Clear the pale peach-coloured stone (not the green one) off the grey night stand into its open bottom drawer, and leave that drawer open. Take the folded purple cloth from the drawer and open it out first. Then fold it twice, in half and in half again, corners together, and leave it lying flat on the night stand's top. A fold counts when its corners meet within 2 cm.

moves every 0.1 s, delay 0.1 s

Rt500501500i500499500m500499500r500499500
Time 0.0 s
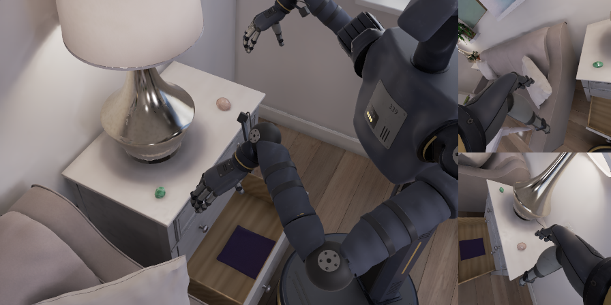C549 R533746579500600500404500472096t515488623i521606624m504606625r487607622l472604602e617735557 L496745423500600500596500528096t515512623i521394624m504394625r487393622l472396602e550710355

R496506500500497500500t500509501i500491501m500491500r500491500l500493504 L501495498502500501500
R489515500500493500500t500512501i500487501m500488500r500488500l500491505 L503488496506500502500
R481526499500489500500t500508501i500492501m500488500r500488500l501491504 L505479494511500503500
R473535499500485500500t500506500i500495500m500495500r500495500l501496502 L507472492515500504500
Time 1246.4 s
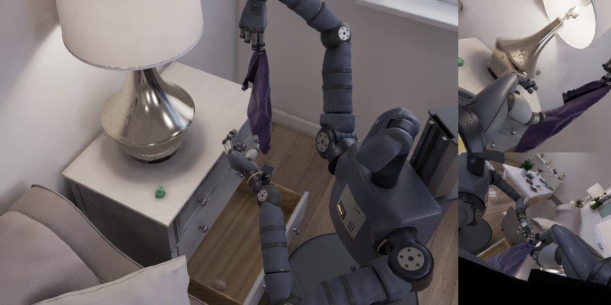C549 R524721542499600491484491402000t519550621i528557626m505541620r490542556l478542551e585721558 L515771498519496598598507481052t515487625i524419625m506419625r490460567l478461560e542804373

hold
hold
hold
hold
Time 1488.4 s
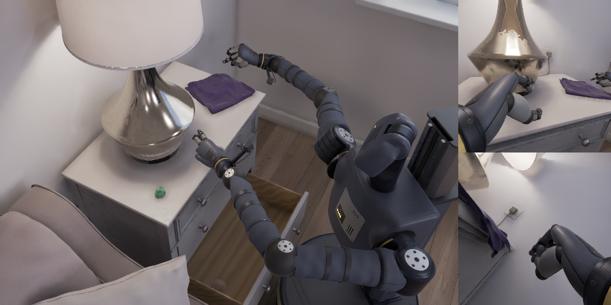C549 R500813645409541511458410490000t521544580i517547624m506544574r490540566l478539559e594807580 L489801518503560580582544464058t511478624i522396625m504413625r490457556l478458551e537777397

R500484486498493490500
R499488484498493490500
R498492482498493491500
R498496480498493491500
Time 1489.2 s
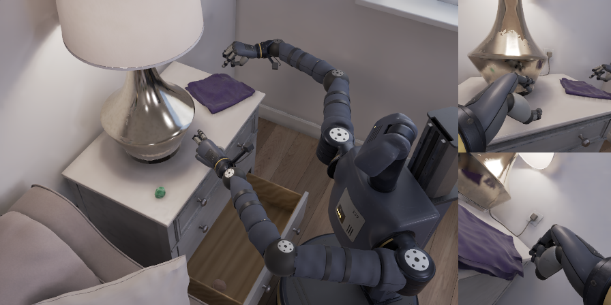C549 R499806629426566490436425484000t521544580i517547624m506544574r490540566l478539559e601788582 L489801518503560580582544464058t511478624i522396625m504413625r490457556l478458551e537777397

R497503479498493492500
R496508481499495493500
R497512486500497496500
R498514490
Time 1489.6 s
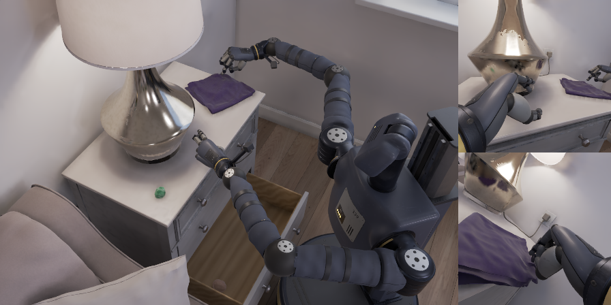C549 R497809620435574482429433480000t521544580i517547624m506544574r490540566l478539559e600783582 L489801518503560580582544464058t511478624i522396625m504413625r490457556l478458551e537777397

R499513493499499500500
R499511496
R499505498
R500501499
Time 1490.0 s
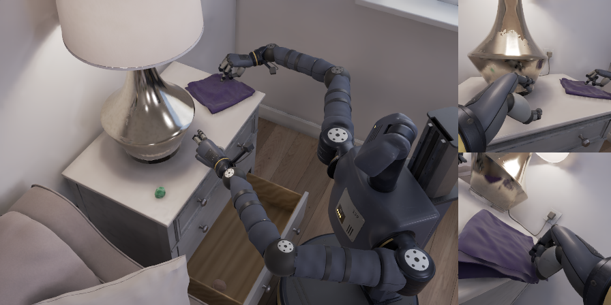C549 R497815617436574481429433479000t521544580i517547624m506544574r490540566l478539559e601785582 L489801518503560580582544464058t511478624i522396625m504413625r490457556l478458551e537777397

hold
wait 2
R500501500
R500502500
R500502499
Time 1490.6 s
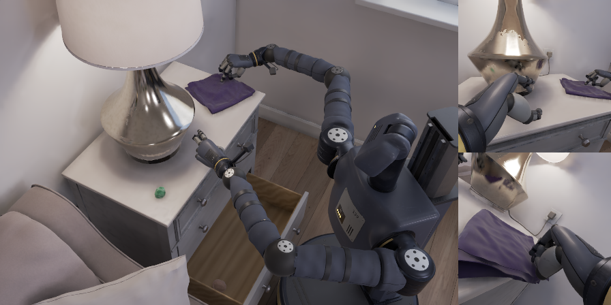C549 R497815617436574481429433479000t521544580i517547624m506544574r490540566l478539559e601785582 L489801518503560580582544464058t511478624i522396625m504413625r490457556l478458551e537777397

R500503499
R500503500
R500503500
hold
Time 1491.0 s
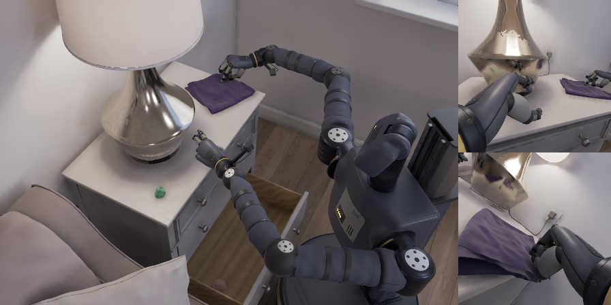C549 R497816617435574481429433479000t521544580i517548625m506544574r490540566l478539559e601785582 L489801518503560580582544464058t511478624i522396625m504413625r490457556l478458551e537777397

R499503500
Ri500499500
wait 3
R500503500
R501504501
R503503502i500498499
R505503503
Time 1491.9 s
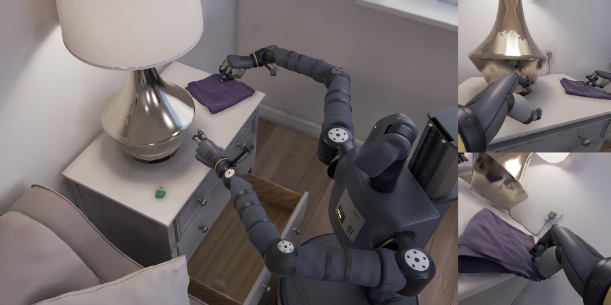C549 R497816617435574481429432479000t521544580i517549625m506544574r490540566l478539559e601785582 L489801518503560580582544464058t511478624i522396625m504413625r490457556l478458551e537777397

R508503504
R510503505
R511504506
R511504505
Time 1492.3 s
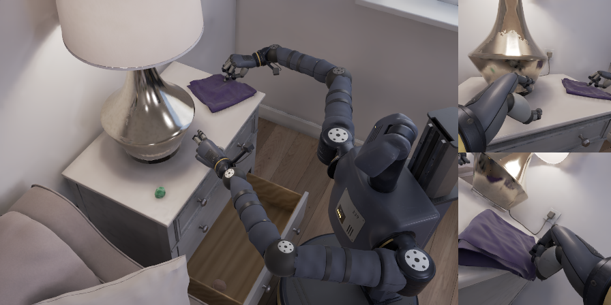C549 R501816619435574481429432479000t521544580i517549625m506544574r490540566l478539559e602785582 L489801518503560580582544464058t511478624i522396625m504413625r490457556l478458551e537777397

R509503504
R507504504
R504504503
hold
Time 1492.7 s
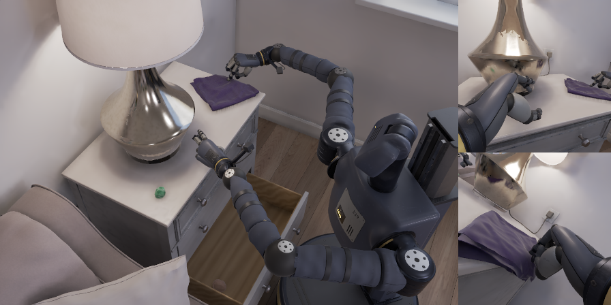C549 R504816620435574481429432480000t521544580i517549625m506544574r490540566l478539559e604785581 L489801518503560580582544464058t511478624i522396625m504413625r490457556l478458551e537777397

hold
hold
R501504501
hold
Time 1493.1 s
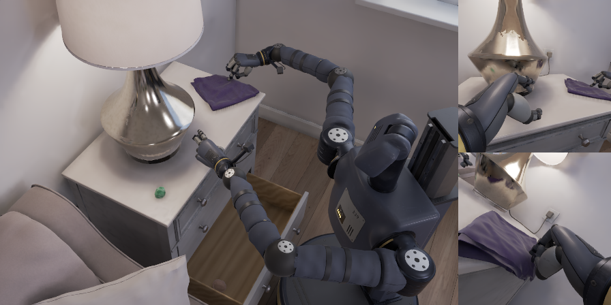C549 R504816620435574481429432480000t521544580i517549625m506544574r490540566l478539559e604785581 L489801518503560580582544464058t511478624i522396625m504413625r490457556l478458551e537777397

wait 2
Ri501497499
hold
R501502501
R501494501i500497499
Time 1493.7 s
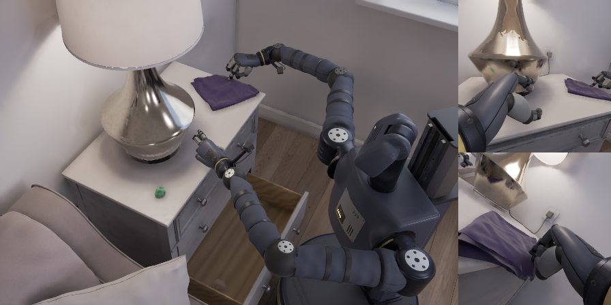C549 R504816620435574481429432480000t521544580i517549625m506544574r490540566l478539559e604785581 L489801518503560580582544464058t511478624i522396625m504413625r490457556l478458551e537777397

R502486501
R506482501500501503500
R511484502499502506500i500501500
R516491504498503508500
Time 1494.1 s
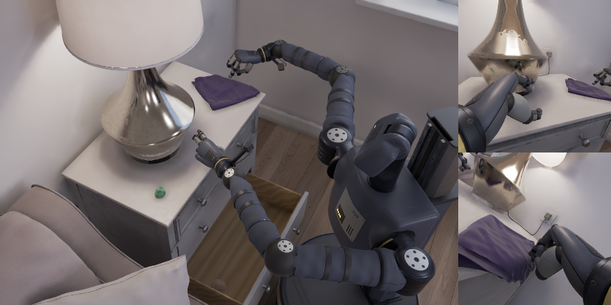C549 R506811621434573481430432480000t521544580i518545624m506544574r490540566l478539559e606783581 L489801518503560580582544464058t511478624i522396625m504413625r490457556l478458551e537777397

R518498505498503510500
R519501504498502511500
R519501504497502511500
R519501504497503510500
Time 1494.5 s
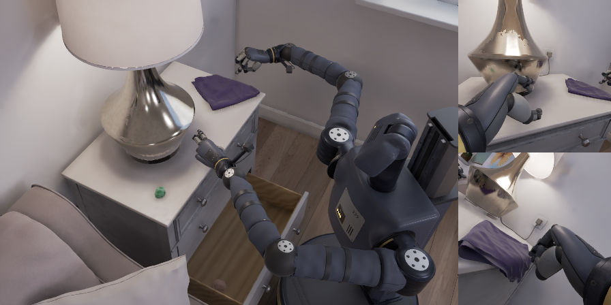C549 R513808623424562482440422485000t521544580i518545623m506544574r490540566l478539559e613789579 L489801518503560580582544464058t511478624i522396625m504413625r490457556l478458551e537777397

R519501504498503510500
R519503503498502510500
R519506501498502510500
R518511498498503509500
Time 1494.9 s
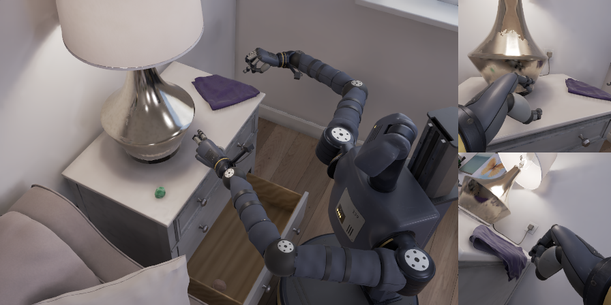C549 R521809624414549484452413490000t521544580i518545623m506544574r490540566l478539559e619797576 L489801518503560580582544464058t511478624i522396625m504413625r490457556l478458551e537777397

R517514496498502508500
R514515495498501507500
R510513495499501505500
R505508497
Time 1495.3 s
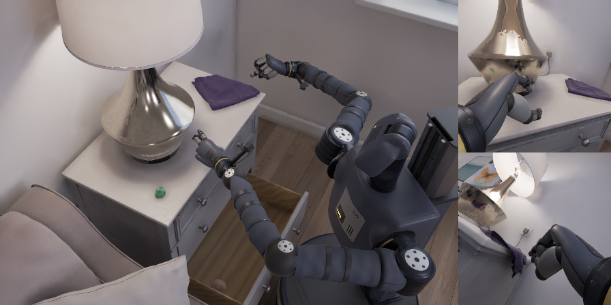C549 R528814623408537485464407494000t521544580i518545623m506544574r490540566l478539559e623807571 L489801518503560580582544464058t511478624i522396625m504413625r490457556l478458551e537777397

R501502499
hold
hold
Ri499502501
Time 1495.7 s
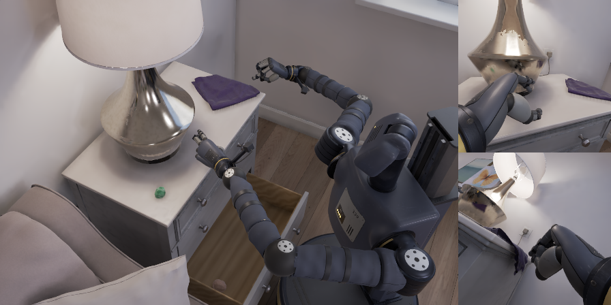C549 R529816622408535486465406494000t521544580i518545623m506544574r490540566l478539559e624809570 L489801518503560580582544464058t511478624i522396625m504413625r490457556l478458551e537777397

Rt500501507i498512504
Rt498491531i497530506
Rt494465543i496548502
Rt495448532i499546497l501500500
Ri501529496
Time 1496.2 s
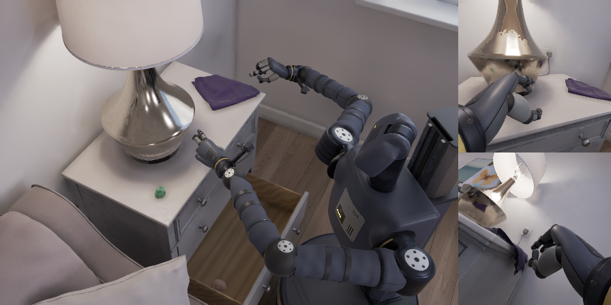C549 R529816622408535486465406494009t518534612i515573629m506544574r490540566l478539559e624809570 L489801518503560580582544464058t511478624i522396625m504413625r490457556l478458551e537777397

Rt500475500i501514497
Ri500508497
Rt500495499
Ri500504499
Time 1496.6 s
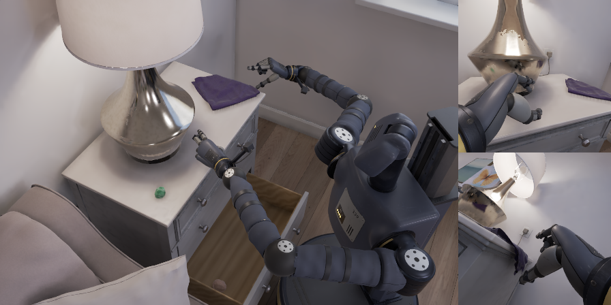C549 R529816622408535486465406494069t515489623i515602625m506544574r490540566l479539559e624809570 L489801518503560580582544464058t511478624i522396625m504413625r490457556l478458551e537777397

hold
Rt500505501i500495500
Rt500512501i500489501
Rt500515501i500485501
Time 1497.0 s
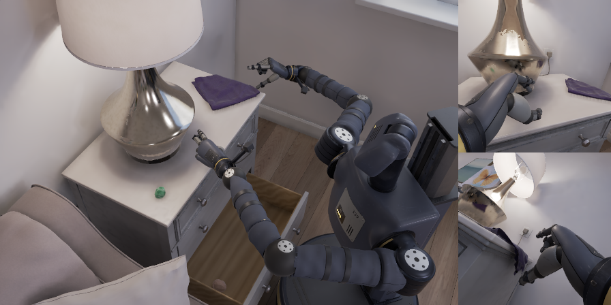C549 R529816622408535486465406494066t515491624i515600625m506544574r490540566l479539559e624809570 L489801518503560580582544464058t511478624i522396625m504413625r490457556l478458551e537777397

Rt500513500i500487500
Rt500512500i500487500
Rt500513500i500488500
Rt500506500i500496500
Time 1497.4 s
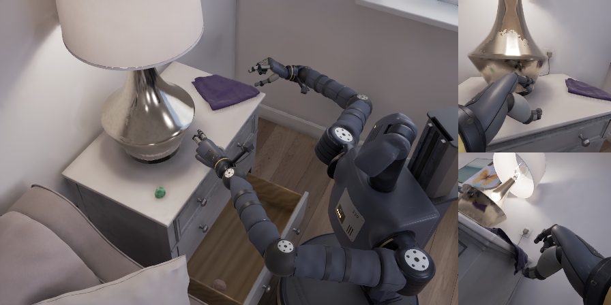C549 R529816622408535486465406494040t515508624i515582625m506544574r490540566l479539559e624809570 L489801518503560580582544464058t511478624i522396625m504413625r490457556l478458551e537777397

Rt500516498i501486498m500500497r500501498l500501498
Rt500503500i500498500m499500500r500501500l500501500
Rt500502500m500500501r500500501
Rt500497501r500500501
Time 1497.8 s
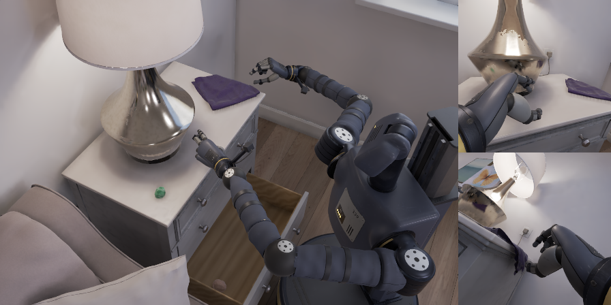C549 R529816622408535486465406494024t515519624i515573625m506543573r490541566l478539559e624809570 L489801518503560580582544464058t511478624i522396625m504413625r490457556l478458551e537777397

hold
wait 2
R495501493e502506497
R489502486
R486502483
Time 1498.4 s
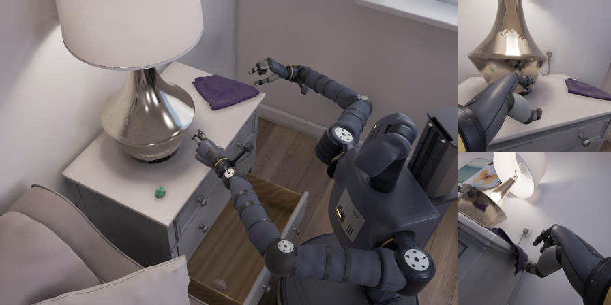C549 R528816621408535486465406494028t515517625i515576625m506544575r490541566l478539559e624810570 L489801518503560580582544464058t511478624i522396625m504413625r490457556l478458551e537777397

R486502483
R485502487
R484502493
R484501499
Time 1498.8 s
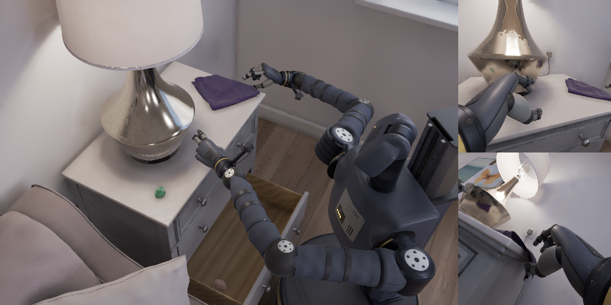C549 R522817614408535486465406494028t515517625i515576625m506544575r490541566l478539559e625812569 L489801518503560580582544464058t511478624i522396625m504413625r490457556l478458551e537777397

R485501503
R487500505
R488500506
R487499506
